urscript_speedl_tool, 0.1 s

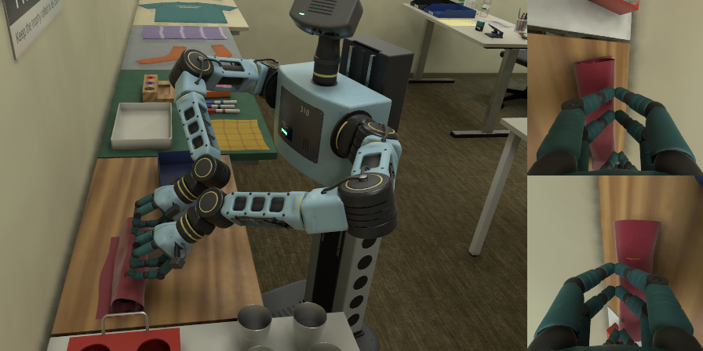R -252 683 911, -76 64 -11, 64 77 9, 0, tips 19 -6 130, 19 5 129, -19 6 130, -19 -6 130. L -227 686 775, -76 64 -11, -63 -77 -9, 0, tips 19 6 131, 19 -7 130, -19 -6 130, -19 6 131. Base. Camera 767, 3 50 86, 100 -6 0

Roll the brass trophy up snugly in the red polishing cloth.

speedl(in_tool([0.000, 0.000, 0.000, 0.00, 0.00, 0.00]), a=5) # right
rq_move(255) # right
set_thumb([0.000, 0.000, 0.000]) # right
set_index([0.000, 0.000, 0.000]) # right
set_middle([0.000, 0.000, 0.000]) # right
set_ring([0.000, 0.000, 0.000]) # right
speedl(in_tool([0.000, 0.000, 0.000, 0.00, 0.00, 0.00]), a=5) # left
rq_move(254) # left
set_thumb([0.000, 0.000, 0.000]) # left
set_index([0.000, 0.000, 0.000]) # left
set_middle([0.000, -0.010, 0.009]) # left
set_ring([0.000, 0.000, 0.000]) # left
set_base([0.000, 0.000, 0.00])
